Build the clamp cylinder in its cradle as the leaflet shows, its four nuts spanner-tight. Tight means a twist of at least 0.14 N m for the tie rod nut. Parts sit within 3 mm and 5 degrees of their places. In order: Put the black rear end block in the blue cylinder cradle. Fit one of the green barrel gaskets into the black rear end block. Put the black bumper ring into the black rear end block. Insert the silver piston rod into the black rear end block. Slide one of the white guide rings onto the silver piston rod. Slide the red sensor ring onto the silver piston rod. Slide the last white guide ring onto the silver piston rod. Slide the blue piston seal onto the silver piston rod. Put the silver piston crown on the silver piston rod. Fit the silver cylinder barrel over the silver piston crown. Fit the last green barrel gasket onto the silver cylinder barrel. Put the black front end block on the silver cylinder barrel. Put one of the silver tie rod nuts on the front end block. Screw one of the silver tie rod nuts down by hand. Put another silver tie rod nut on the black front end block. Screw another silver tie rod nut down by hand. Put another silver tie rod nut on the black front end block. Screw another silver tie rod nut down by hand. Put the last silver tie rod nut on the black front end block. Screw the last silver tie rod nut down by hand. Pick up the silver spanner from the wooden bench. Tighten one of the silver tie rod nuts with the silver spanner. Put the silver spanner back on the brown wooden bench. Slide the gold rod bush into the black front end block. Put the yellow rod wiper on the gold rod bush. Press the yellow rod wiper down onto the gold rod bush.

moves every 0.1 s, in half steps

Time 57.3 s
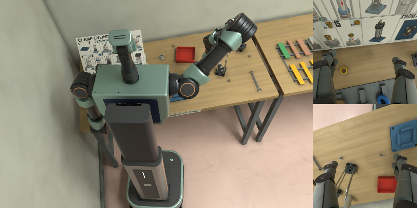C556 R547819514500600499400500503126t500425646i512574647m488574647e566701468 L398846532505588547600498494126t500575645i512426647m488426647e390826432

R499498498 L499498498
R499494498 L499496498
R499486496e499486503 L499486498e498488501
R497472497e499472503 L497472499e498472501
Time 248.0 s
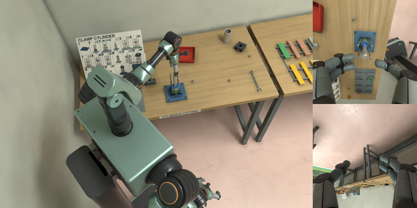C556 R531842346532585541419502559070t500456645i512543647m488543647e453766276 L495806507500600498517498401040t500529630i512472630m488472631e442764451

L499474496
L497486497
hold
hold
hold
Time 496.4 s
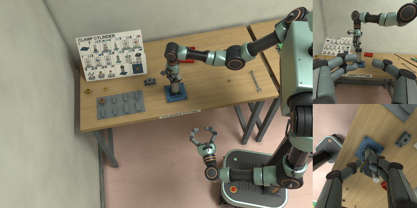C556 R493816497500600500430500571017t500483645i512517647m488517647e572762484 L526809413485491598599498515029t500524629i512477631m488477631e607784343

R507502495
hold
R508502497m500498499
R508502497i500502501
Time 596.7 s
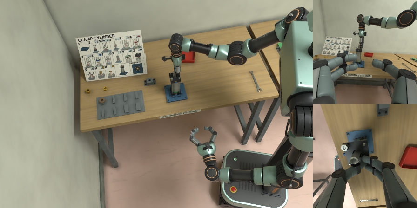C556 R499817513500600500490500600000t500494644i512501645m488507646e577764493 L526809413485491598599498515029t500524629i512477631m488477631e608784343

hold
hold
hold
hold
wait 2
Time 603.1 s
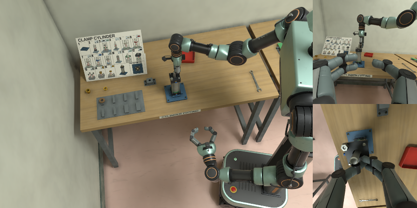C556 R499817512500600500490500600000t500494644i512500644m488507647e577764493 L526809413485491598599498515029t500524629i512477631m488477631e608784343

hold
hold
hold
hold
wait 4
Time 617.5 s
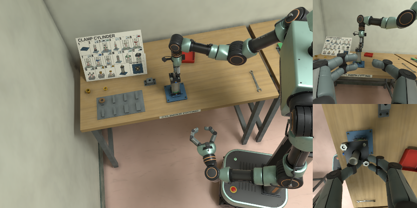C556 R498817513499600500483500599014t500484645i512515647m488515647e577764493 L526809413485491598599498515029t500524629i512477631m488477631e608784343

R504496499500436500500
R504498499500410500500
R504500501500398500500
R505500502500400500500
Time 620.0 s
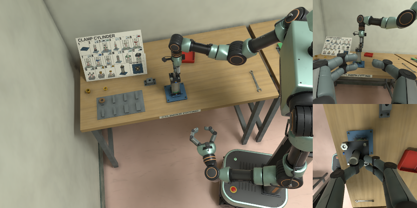C556 R498817513499600500483500599000t500490645i512506646m488508647e577764493 L526809413485491598599498515029t500524629i512477631m488477631e608784343

Rt500499500i500501500m500501500
Rt500498500i500503500m500503500
Rt500497500i500504500m500504500
Rt500496500i500505500m500505500
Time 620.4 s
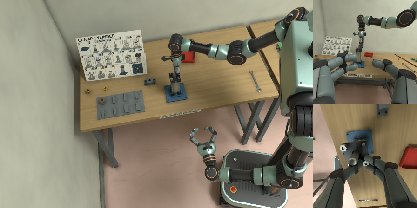C556 R498817513500600500490500600005t500488646i512508646m488510647e576764493 L526809413485491598599498515029t500524629i512477631m488477631e608784343

Rt500495500i500507501m500506500
Rt500497500i500508501m500504500
Rt500499500i500504501m500502500
hold
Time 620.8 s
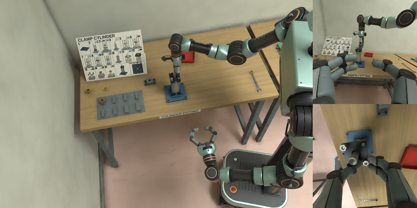C556 R498817513500600500490500600015t500484646i512515647m488515647e576764493 L526809413485491598599498515029t500524629i512477631m488477631e608784343

R504498499501498502500
R504500499501486502500
R504500499500466500500
R504498499500436500500
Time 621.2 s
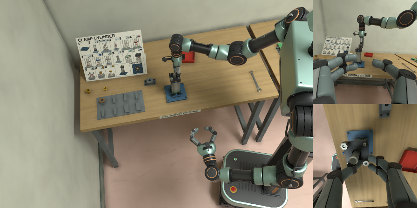C556 R499817513499600500479500598015t500484646i512515647m488515647e577765493 L526809413485491598599498515029t500524629i512477631m488477631e607784343

R504498499500410500500
R506498500500398500500
R505498502500400500500
R503498503500420500500
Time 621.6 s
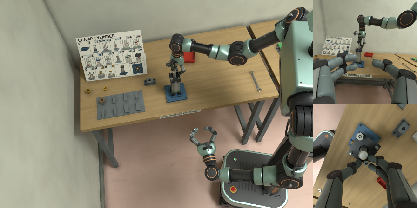C556 R500817512499600500422500562015t500484646i512515647m488515647e578765493 L526809413485491598599498515029t500524629i512477631m488477631e607784343

R503498501500448500500
R502496499500476500500
R502498499500492500500
hold
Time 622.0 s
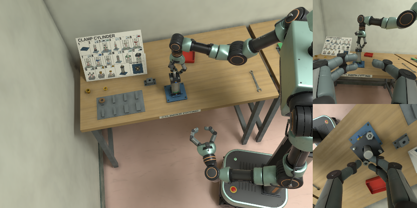C556 R500817513499600499409500542015t500484646i512515647m488515647e577765494 L526809413485491598599498515029t500524629i512477631m488477631e607784343

hold
hold
R504498499t500504500i500495500m500495500
Rt500505500
Rt500505500i500494500m500494500
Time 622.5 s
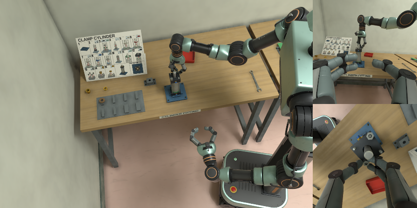C556 R500817512499600499409500542007t500487646i512512647m488512647e578765493 L526809413485491598599498515029t500524629i512477631m488477631e608784343

Rt500505500i500494500m500494500
Rt500501500i500494500m500497500
Rt500501499i500498499m500498499
Rt500505498i500497498m500496498
Rt500509496i500496497m500493497
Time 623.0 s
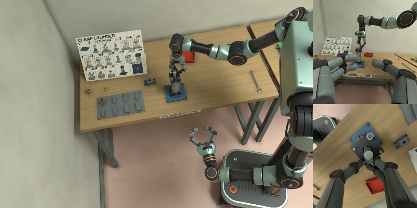C556 R500817513499600499409500542004t500489646i512508647m488510647e578765493 L526809413485491598599498515029t500524629i512477631m488477631e607784343

R502498499500502500500t500507497m500494497
R504498499500514500500
R502496499500534500500
R502496499500564500500t500506498
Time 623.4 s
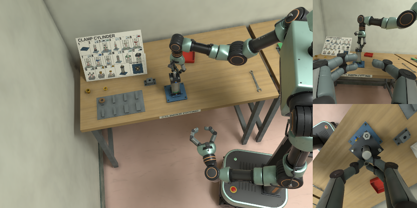C556 R500817512500600499418500557002t500490645i512508646m488510647e577765493 L526809413485491598599498515029t500524629i512477631m488477631e608784343

R499496498500590500500m500494498
R499496498500604500500
R500496500500600500500t500507497
R500496500501578502500t500508496i500496498m500493497
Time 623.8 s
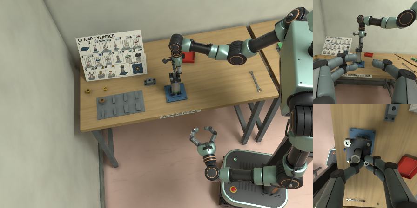C556 R499817513500600500474500597002t500490645i512508646m488510647e577764493 L526809413485491598599498515029t500524629i512477631m488477631e608784343

R500496500501550502500t500506497i500496499m500494498
R502496499500526500500t500502499i500499499m500498499
Rt500499500i500501500m500501500
Rt500498500i500502500m500502500
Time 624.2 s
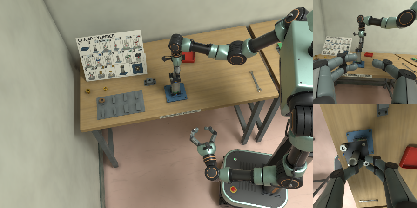C556 R498817513500600500491500600004t500488646i512509646m488511647e577764493 L526809413485491598599498515029t500524629i512477631m488477631e608784343

Rt500497500i500504500m500504500
Rt500496500i500505500m500505500
hold
hold
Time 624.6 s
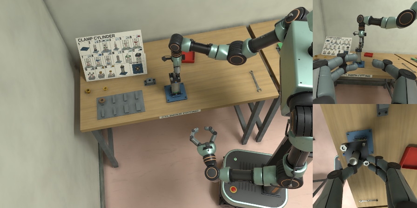C556 R498817513499600500490500600012t500485646i512513646m488515647e577764493 L526809413485491598599498515029t500524629i512477631m488477631e608784343

R502498499500498500500i500502500m500501500
R503498501500484500500
R503498501500466500500
R504498501500436500500m500499500
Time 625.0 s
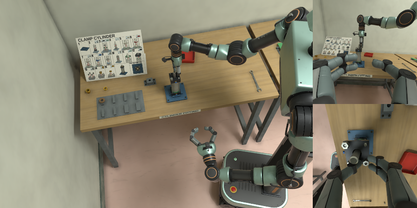C556 R499817513500600500474500597014t500484646i512514646m488516647e576764493 L526809413485491598599498515029t500524629i512477631m488477631e607784343

R504500501501410502500
R504500501501396502500
R504498501500398500500
R504498501500420500500
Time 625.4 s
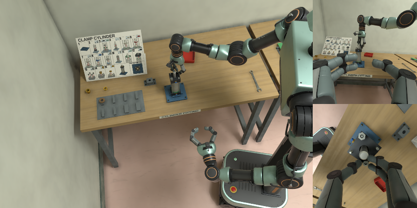C556 R500817513499600500417500556014t500484646i512514646m488515647e577765493 L526809413485491598599498515029t500524629i512477631m488477631e607784343

R504498501500446500500
R504498499500474500500
hold
hold
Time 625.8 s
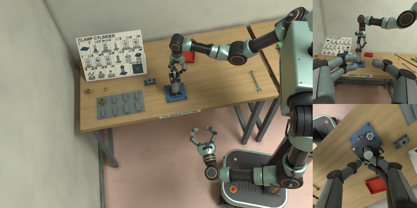C556 R500817512499600499409500541014t500484646i512514646m488515647e577765494 L526809413485491598599498515029t500524629i512477631m488477631e607784343

Rt500504500i500497501m500495500
Rt500505500i500496501m500494500
Rt500505500i500496500m500494500
Rt500505500i500494500m500494500
